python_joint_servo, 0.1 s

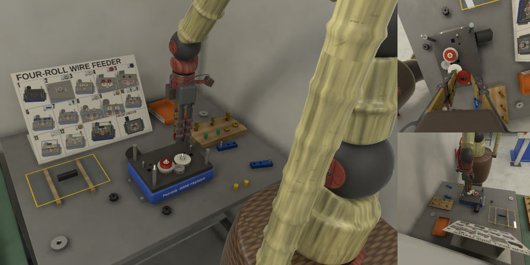R joints -8 11 34 101 0 34 -78, 529 75 163, 1 0 -100, 100 -7 1, 37. Torso joints 278. Base. Camera -198 441 726, 71 -42 -57, -46 -88 8
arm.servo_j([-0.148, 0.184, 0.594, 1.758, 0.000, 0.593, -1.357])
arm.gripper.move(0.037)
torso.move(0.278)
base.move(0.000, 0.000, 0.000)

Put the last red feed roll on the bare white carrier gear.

arm.servo_j([-0.157, 0.172, 0.629, 1.802, 0.003, 0.540, -1.368])
arm.gripper.move(0.028)
